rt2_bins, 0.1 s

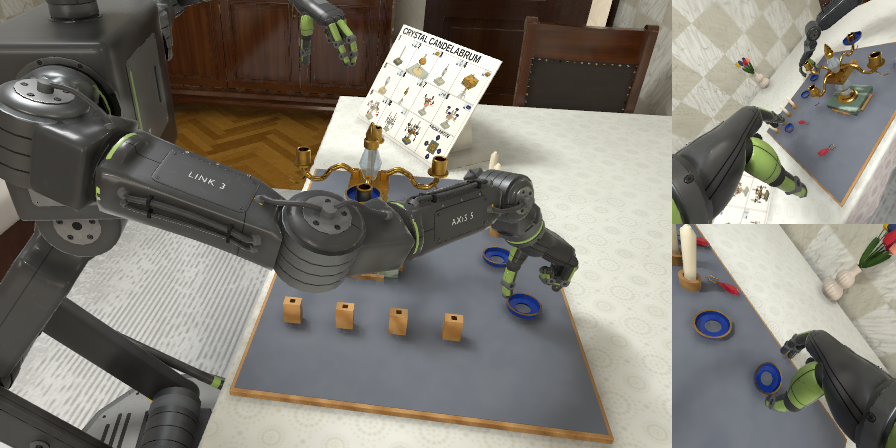R 692 -118 65, 0 0 -100, 97 23 0, 71, tips 15 4 124, 23 90 125, 6 89 125, -10 40 66, -21 39 59. L 378 364 298, 13 -11 -98, -76 63 -18, 96, tips 15 12 123, 24 -106 124, 6 -106 126, -10 -40 66, -22 -39 60. Base. Camera 321 -767 616, 6 84 -54, 100 -6 1

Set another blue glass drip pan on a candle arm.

0 128 128 126 128 128 128 68 128 128 128 128 128 128 128 128 128 128 128 128 128 128 128 128 128 128 128 128 128 0 128 128 128 128 128 128 128 128 128 128 128 128 128 128 128 128 128 128
